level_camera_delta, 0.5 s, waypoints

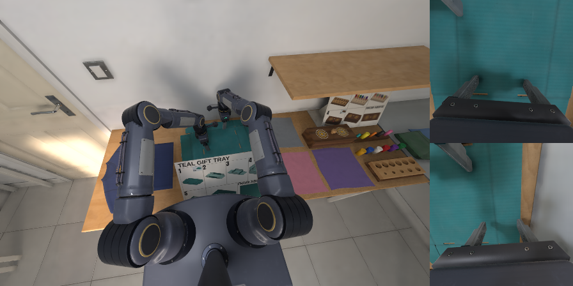R 55 768 638, 1 100 -5, -20 5 98, 68. L -49 792 503, 21 98 3, 14 0 -99, 100. Base. Head -8 58. Camera 809, 0 85 53, 100 0 0

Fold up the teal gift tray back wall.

R491506498500501501526 L500506501500499500501 B500500500 E500500
